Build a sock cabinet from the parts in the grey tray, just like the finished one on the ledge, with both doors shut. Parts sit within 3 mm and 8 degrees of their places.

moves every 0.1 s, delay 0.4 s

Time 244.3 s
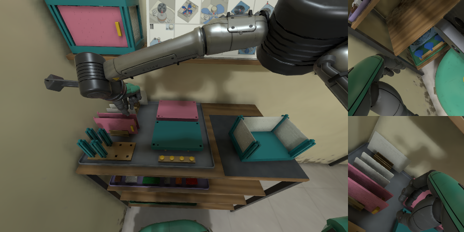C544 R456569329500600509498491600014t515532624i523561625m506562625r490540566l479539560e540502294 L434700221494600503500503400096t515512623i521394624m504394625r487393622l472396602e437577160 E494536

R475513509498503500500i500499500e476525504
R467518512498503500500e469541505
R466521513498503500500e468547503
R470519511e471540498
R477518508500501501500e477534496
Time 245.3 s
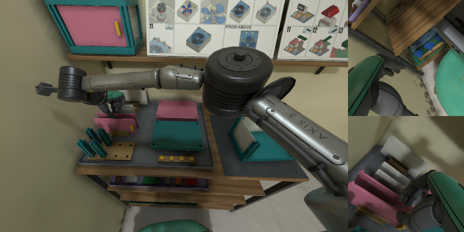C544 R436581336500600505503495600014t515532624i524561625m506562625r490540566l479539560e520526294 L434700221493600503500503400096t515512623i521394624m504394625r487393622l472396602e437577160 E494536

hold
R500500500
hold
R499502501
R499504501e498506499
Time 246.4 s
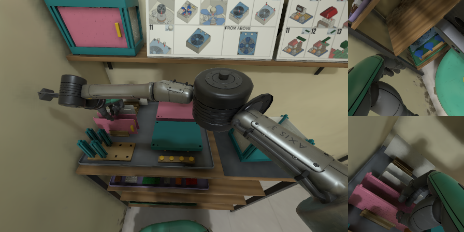C544 R434585337500600505503495600014t515532624i524561625m506562625r490540566l479539560e518532293 L434700221493600503500503400096t515512623i521394624m504394625r487393622l472396602e437577160 E494536

R500505500
R500505500
R500506500
R500499500
R500499500
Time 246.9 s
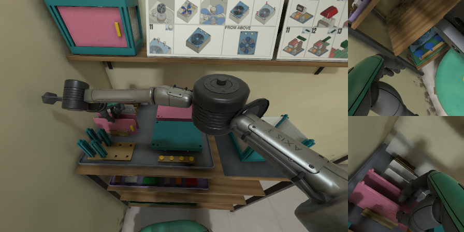C544 R434588337500600505503495600014t515532624i524561625m506562625r490540566l479539560e518534293 L434700221493600503500503400096t515512623i521394624m504394625r487393622l472396602e437577160 E494536

hold
hold
hold
hold
Rt500503500i500498500m500498500
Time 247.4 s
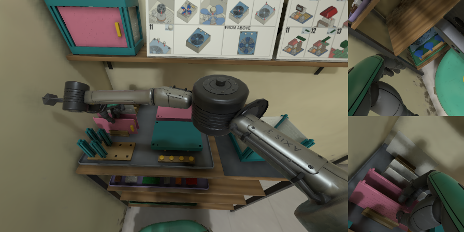C544 R434588337500600506503494600014t515532624i524561625m506561625r490540566l479539560e518534293 L434700221493600503500503400096t515512623i521394624m504394625r487393622l472396602e437577160 E494536

R500500498503500500500t500503499m500499499r500500499
R500500497506499500500t501508498i500496499m500497499r500500498l500500498e502504501
R500501497506499500500t501512496i499494498m500494498r500500497l501500497e502508500
R500502499t501512496m500494498r500500497e500508500
R500503500t499495502i500502501m500502501r500500502l500500502e499506500
R500504500t500499500i500499500m500501500r500500502l500500501
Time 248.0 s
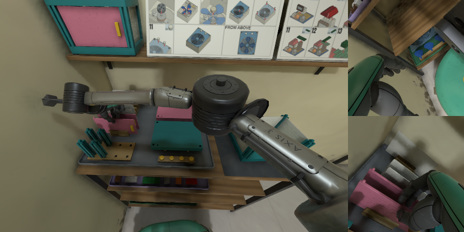C544 R434588337500600510503490599008t515536623i524559625m506560624r490540565l479539559e518534293 L434700221493600503500503400096t515512623i521394624m504394625r487393622l472396602e437577160 E494536

R500499500t501505498i499496498m500498499r500501498l500501499
Rt501511496i499494498m500495498r500500497l501500497
Rr500500497l501500497
Rr500500497l500500498
Rt501508498l500500498
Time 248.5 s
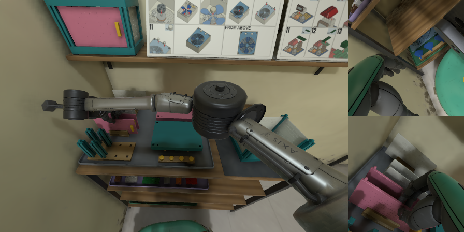C544 R434589337500599512503488599003t515539623i523557624m506558624r490540564l479539558e518537293 L434700221493600503500503400096t515512623i521394624m504394625r487393622l472396602e437577160 E494536

Rr499500497l500500498
Rr499500497l500501498
hold
Rt501509497i499494498m499495498r500501498l500501498
hold
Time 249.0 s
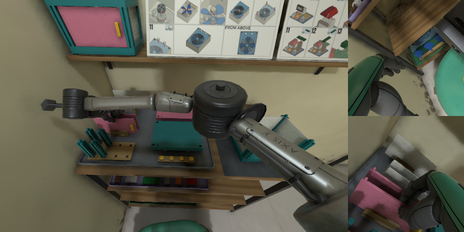C544 R434589337500599512503488599001t515541623i523557625m506557624r490540559l479540554e518537293 L434700221493600503500503400096t515512623i521394624m504394625r487393622l472396602e437577160 E494536

hold
Rr500502499l500501499
hold
hold
Rt500506498i500496499m500497499
Rt500501500i500499500m500499500r500499500
Rt500499500i500501500m500501500
Rt500499500i500502500m500501500
Rt500499500m500502500
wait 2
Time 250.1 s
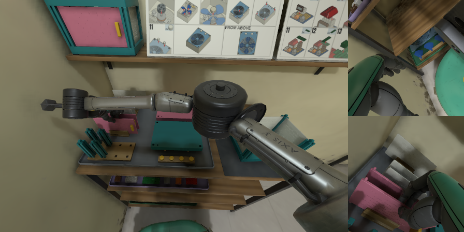C544 R434589337500599512503488599003t515539624i523557625m506557624r490542556l478542551e518537293 L434700221493600503500503400096t515512623i521394624m504394625r487393622l472396602e437577160 E494536

Rt500498500m500499500r500500501l500499501
Rt500497500i500501500m500501500r500498503l500500503
Rt500496500i500502500r500499506l500499503
Rt500497501m500502501l501498506
R501500500501501499500t500498501r500500503l500499503
R501500499506501499500r500500502l500500503
R501500497509500500500t500499500r500500502l500500502e501503500
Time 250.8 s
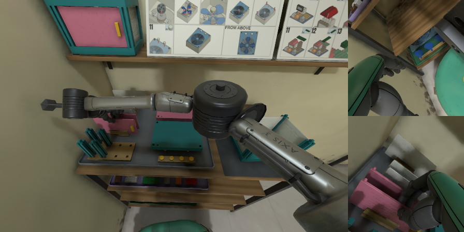C544 R434589337500599512503488599008t515536624i523559625m506559624r490540558l478541553e518537293 L434700221493600503500503400096t515512623i521394624m504394625r487393622l472396602e437577160 E494536

R501502498506500500500r500500502e501507500
R501503499r500500502e500509499
R500504500r500500502l501500501
R500503500
hold
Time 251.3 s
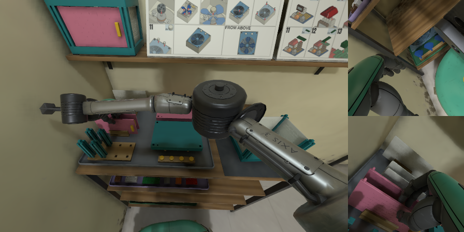C544 R434589336501598520503480598012t515533624i523560625m506561625r490540564l478540558e519538293 L434701221493600503500503400096t515512623i521394624m504394625r487393622l472396602e437577160 E494536

hold
hold
Rt500504500i500497500m501496500
Rt500505500i500496500m501495500
R500500501m500495500
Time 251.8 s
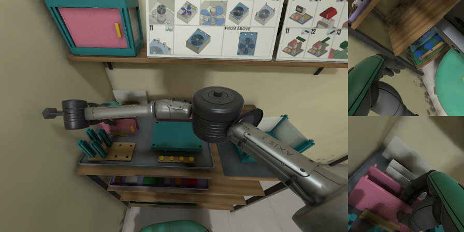C544 R434591336501598520503480598013t515533624i523560625m506561625r490540566l479540559e518540293 L434701221493600503500503400096t515512623i521394624m504394625r487393622l472396602e437577160 E494536

Rt500504500i500496500m500494500
Rt500504500i500496500m500494500
Rt500499500i500496500m500500499
Rt500502499i500499500m500497499
Rt501509497i499498499m499495497r500500499
Rt501514496i499496498m499492497r500500497l500500497
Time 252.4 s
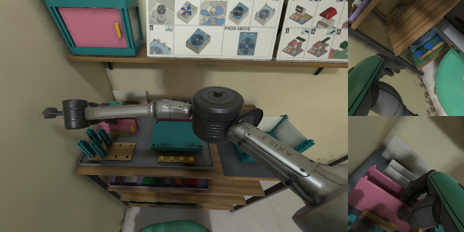C544 R434591337501598520503480598002t515537625i524555625m507554626r490540566l479540559e518540293 L434701221493600503500503400096t515512623i521394624m504394625r487393622l472396602e437577160 E494536

Rt502517494i499494497m499492496
Rt502515495m499491496r500500497
Rr500500497l501500498
Rl501501498
Rr500500497l500501498
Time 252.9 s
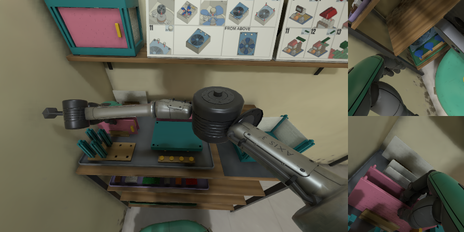C544 R434591337501598520503480598000t515539624i524554625m506554626r490540563l479540557e518540293 L434701221493600503500503400096t515512623i521394624m504394625r487393622l472396602e437577160 E494536

hold
R500499500r500501497l500500498
R500497500
R500495501l500501498
R500492500r499501498
R500490500
R500489500
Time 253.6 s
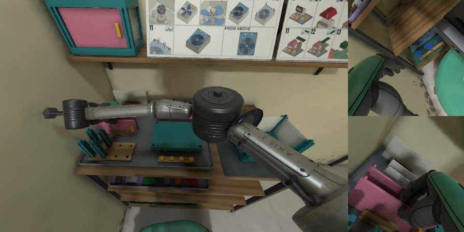C544 R434591337501598520503480598000t515538624i524554625m506554626r491541558l479541553e518540293 L434701221493600503500503400096t515512623i521394624m504394625r487393622l472396602e437577160 E494536

R501488499t501515495i498494498r500502499l500500499
R502487498
R502487497
R502489498
R502492498
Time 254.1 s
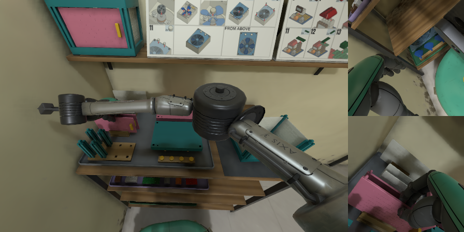C544 R435585337501598520503480598000t515539624i524554625m506554626r490543556l478542551e519537294 L434701221493600503500503400096t515512623i521394624m504394625r487393622l472396602e437577160 E494536

hold
hold
R500499500
R500499500
R501498500
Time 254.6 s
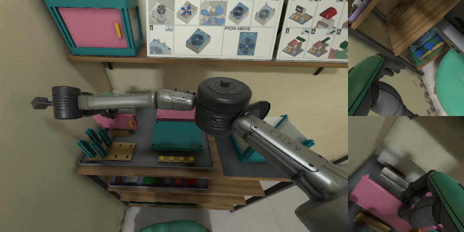C544 R435581336501598520503480598000t515539625i523554625m506553626r490543555l478542551e520535294 L434701221493600503500503400096t515512623i521394624m504394625r487393622l472396602e437577160 E494536

R503495499
R506490498
R511482497
R514476496
R517474496500498500500e519480507
R518476495499495499500e523479508
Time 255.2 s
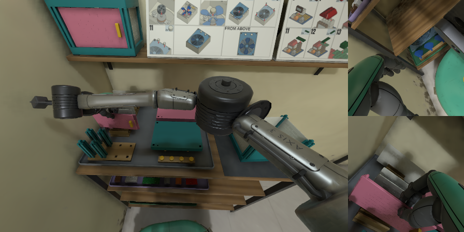C544 R436580336501598520503480598000t515539625i523554625m506553626r490543555l478542551e521534295 L434701221493600503500503400096t515512623i521394624m504394625r487393622l472396602e437577160 E494536

R519479495497490499500
R519483495496487499500
R519484496496485499500
R517487495496485499500
R512490496497488499500
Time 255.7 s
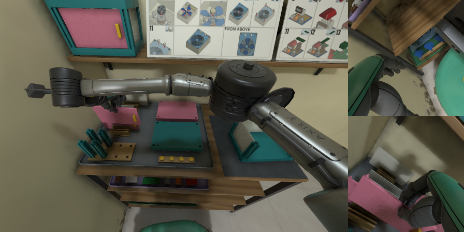C544 R444568333500598520498480598000t515539625i523554625m506553626r490543555l478542551e532526299 L434700221493600503500503400096t515512623i521394624m504394625r487393622l472396602e437577160 E494536

R507494498498493499500
R503498499
R501499500499499500500
hold
hold
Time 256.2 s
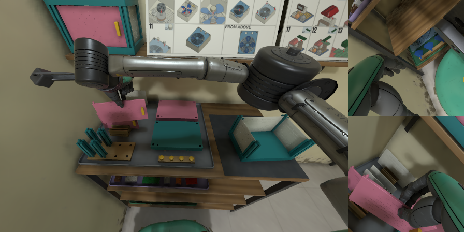C544 R452561331498599514475486596000t515539625i523554625m506553626r490543556l478542551e545523301 L434700221493600503500503400096t515512623i521394624m504394625r487393622l472396602e436577160 E494536

B500499499
B497493494
B494484486
B490474477
B486466470
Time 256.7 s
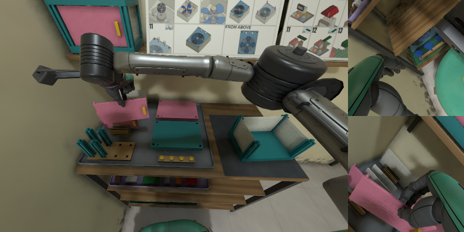C544 R452561331498599513474487596000t515539625i523554625m506553626r490543556l478542551e546523301 L434700221493600503500503400096t515512623i521394624m504394625r487393622l472396602e437577160 E494536

B482459464
Rt500514494m500492496 B481455460
B480453457
B480453457
B481455460
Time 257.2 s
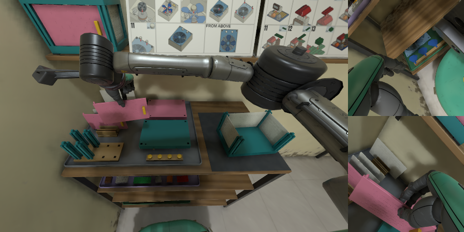C544 R453561331498599513474487596000t515539625i523554625m506553626r490543556l478542551e546523300 L434700220494600503500503400096t515512623i521394624m504394625r487393622l472396602e437577159 E494536

B483460464
B486467470
B490475478
B494485488
hold
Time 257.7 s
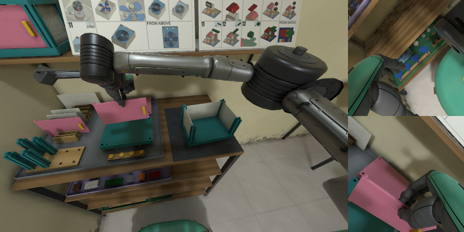C544 R452561331497599513474487596000t515538624i523554625m507553626r490543556l478542551e545523301 L434700220493600503500503400096t515512623i521394624m504394625r487393622l472396602e436577160 E494536

hold
hold
hold
hold
hold
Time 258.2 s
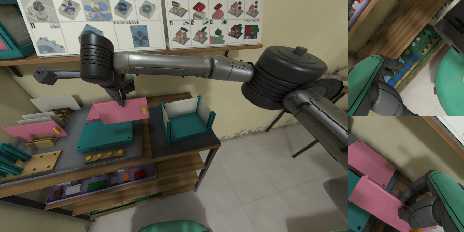C544 R452561331498599513474487596000t515538624i523554625m507553626r490543556l478542551e546523301 L434700221493600503500503400096t515512623i521394624m504394625r487393622l472396602e437577160 E494536

hold
hold
R504501494500499500500
R509504486500498500500
R516507474501497500500
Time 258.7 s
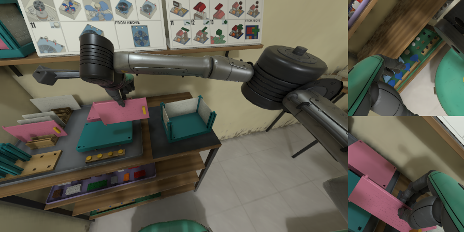C544 R452561331498599513474487596000t515538624i523554625m507553626r490543556l478542551e546523301 L434700221493600503500503400096t515512623i521394624m504394625r487393622l472396602e437577160 E494536

R522509466501496500500
R529511466500495500500
R534511474500496500500
R541511487
R546510499
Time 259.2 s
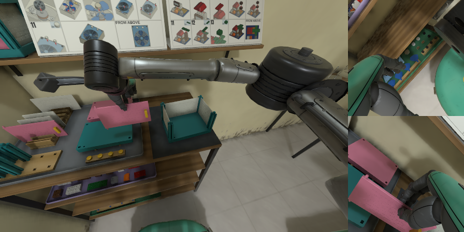C544 R458564321497599514470486594000t515538624i523554625m507553626r490543556l478542551e553524301 L434700220493600503500503400096t515512623i521394624m504394625r487393622l472396602e437577160 E494536

R550510506
R551511509
R551511510
R550511510
R549511511
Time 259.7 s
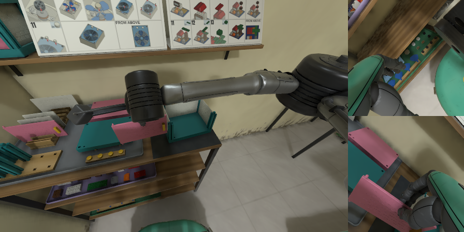C544 R477569315496599514466485593000t515538624i523554625m507553626r490543556l478542551e575527297 L434700220493600503500503400096t515512623i521394624m504394625r487393622l472396602e437577160 E494536

R546512511
R543513511
R539513511
R534512513
R528511514
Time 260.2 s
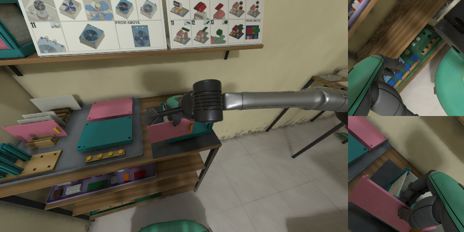C544 R502575320496599514466485593000t515538624i523554625m507553626r490543556l478542551e601531282 L434700221493600503500503400096t515512623i521394624m504394625r487393622l472396602e437577160 E494536

R518508513
R509506512
R502503509
R499501506
hold
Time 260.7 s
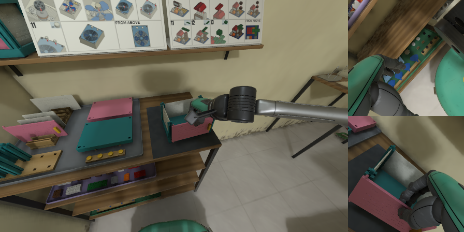C544 R520581327496599514466486593000t515538624i523554625m507553626r490543556l478542551e612533269 L434700221493600503500503400096t515512623i521394624m504394625r487393622l472396602e436577160 E494536

hold
hold
R499500501500499500500
R499500504
R499500505
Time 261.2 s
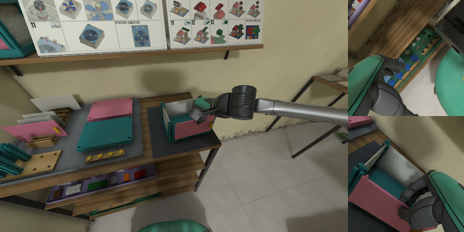C544 R521582330497599514466486593000t515538624i523554625m507553626r490543556l478542551e611533270 L434700220493600503500503400096t515512623i521394624m504394625r487393622l472396602e437577160 E494536

R498500505
R498500505
R498501505
R499500505
R499500505
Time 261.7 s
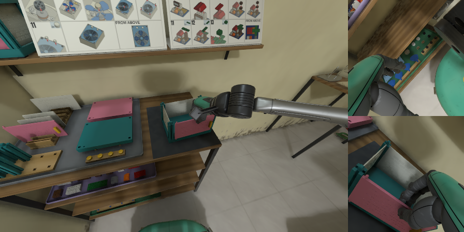C544 R521583331496599514466486593000t515538624i523554625m507553626r490543556l478542551e611534271 L434700220493600503500503400096t515512623i521394624m504394625r487393622l472396602e437577160 E494536

R498500505
R498501504
R499501503
hold
hold
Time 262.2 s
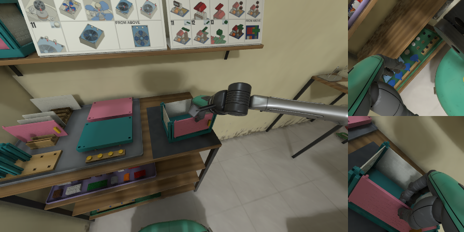C544 R520583334496599514466486593000t515538624i523554625m507553626r490543556l478542551e609534272 L434700221493600503500503400096t515512623i521394624m504394625r487393622l472396602e437577160 E494536

hold
R500500500
R500501500
R499503499
R499503499
R500503499t500514496
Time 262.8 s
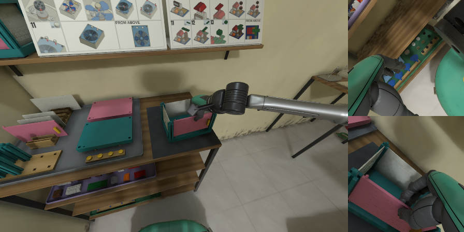C544 R519584335496599514466486593000t515538624i523554625m507553626r490543556l478542551e609534273 L434700221493600503500503400096t515512623i521394624m504394625r487393622l472396602e437577160 E494536

R500503500
R500503500
R500502500
R500502500
R500503500
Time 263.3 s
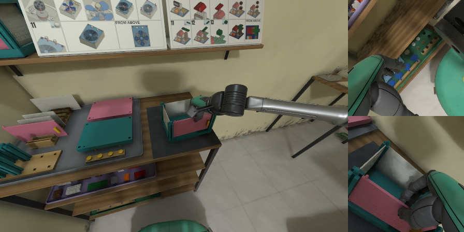C544 R519585335496599514466486593000t514538624i523554625m507553626r490543556l478542551e609535273 L434700221493600503500503400096t515512623i521394624m504394625r487393622l472396602e437577160 E494536

R500503500
R500503500
R500500500
hold
hold
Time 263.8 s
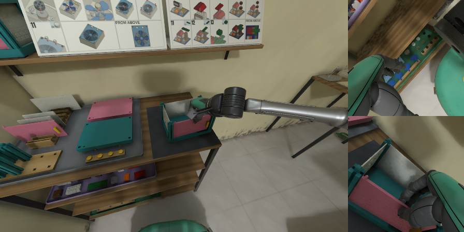C544 R519587335496599514466486593000t514539625i523554625m507553626r490543556l478542551e609535273 L434700221493600503500503400096t515512623i521394624m504394625r487393622l472396602e437577160 E494536

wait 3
R501500500t501512496i499495498m499493497
Rt500505498i500498499m499497498
Rt500499500i500501500m500501500
R500499500t500499500i500501500
Rt500498500i500502500m500502500
Rt500498500i500502500m500502500
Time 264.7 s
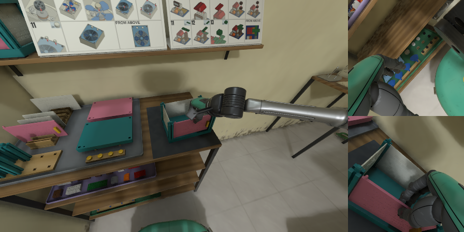C544 R519587335496599514466486593001t514538625i523554625m507554626r490543556l478542551e609535273 L434700221493600503500503400096t515512623i521394624m504394625r487393622l472396602e437577160 E494536

Rt500496500i500504500m500505500
Rt500495499i500506500m500507499r500499502l500499501
R500500500r500498506l501498505
Rt500498500r500498504
Rr500498506
Rr500499505l500499504
Rr500499505
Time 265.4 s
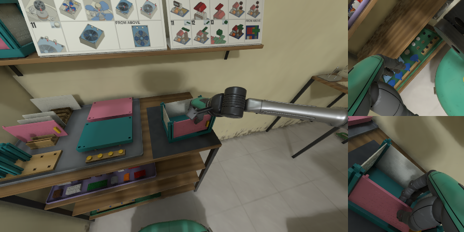C544 R519586335496599514466486593015t514532624i523561625m507562625r490542558l478540552e609535273 L434700221493600503500503400096t515512623i521394624m504394625r487393622l472396602e437577160 E494536

Rr500500502l500500503
Rr500500501
hold
hold
R500497500
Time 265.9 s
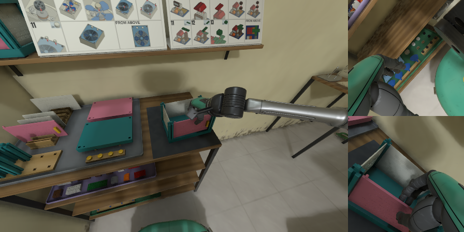C544 R519587335496599514466486593016t514531625i523562625m507563625r490540566l479539559e609535273 L434700221493600503500503400096t515512623i521394624m504394625r487393622l472396602e437577160 E494536

R500494500
R500489500
R499486500
R493483500499501500500
R486481501499502500500
R473479502497504500500
R461478503496506500500
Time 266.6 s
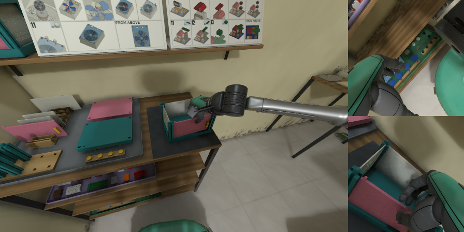C544 R519583335496599514466486593016t514531625i523562625m507563625r490540566l479539559e609534273 L434700221493600503500503400096t515512623i521394624m504394625r487393622l472396602e437577160 E494536

R452481504495507499500
R449486504496507499500
R448493504496507499500
R448500504497506500500
R447504505498506500500
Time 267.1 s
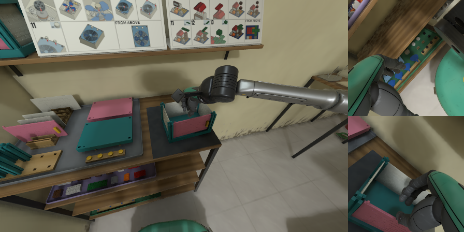C544 R507573336497599510472490595016t514531625i523562625m507563625r490540566l479539559e595530287 L434700221493600503500503400096t515512623i521394624m504394625r487393622l472396602e436577160 E494536

R447505505498506500500
R448506505498505500500
R451509505498505500500
R456515504
R462521502500502500500
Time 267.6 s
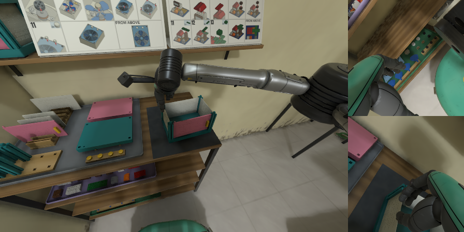C544 R480572338499600503483497599016t514531625i523562625m507563625r490540566l479539559e567529300 L434700221493600503500503400096t515512623i521394624m504394625r487393622l472396602e437577160 E494536

R467525502
R469527501
R471527501
R473527500
R480521501
